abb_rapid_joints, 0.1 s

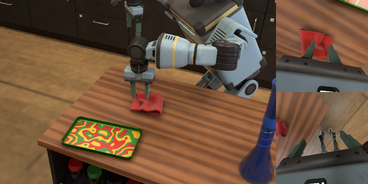R joints 151 7 -87 80 -61 101 -104, 460 20 205, 0 0 -100, 0 -100 0, 110. L joints -28 131 64 89 -71 91 91, 547 341 76, -4 3 -100, 83 -56 -5, 42. Torso joints 343. Camera 965 1403 891, -29 -76 -57, -94 35 1
T_ROB_R: MoveAbsJ [151.4,7.4,-87.3,80.4,-61.4,100.7,-103.5], vmax, fine, tool0;
T_ROB_R: g_MoveTo 110.0;
T_ROB_L: MoveAbsJ [-28.1,130.6,63.9,89.1,-71.0,91.2,90.8], vmax, fine, tool0;
T_ROB_L: g_MoveTo 42.5;
Set_torso [343.0];

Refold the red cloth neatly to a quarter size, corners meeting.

T_ROB_L: MoveAbsJ [-27.7,128.6,63.5,93.3,-71.7,89.4,92.9], vmax, fine, tool0;
T_ROB_L: g_MoveTo 36.2;
